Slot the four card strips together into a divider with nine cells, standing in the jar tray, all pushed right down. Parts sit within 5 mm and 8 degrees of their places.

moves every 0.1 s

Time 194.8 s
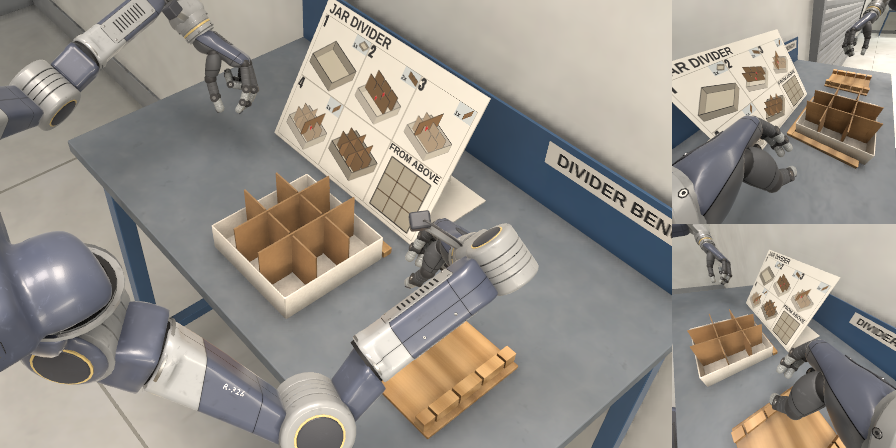C545 R529722446453588511523500597031t515524625i524570626m506570625r490540566l479539559e492712376 L451727551498585447400499501021t515471625i524435626m507435625r490459566l479461560e376702525

done
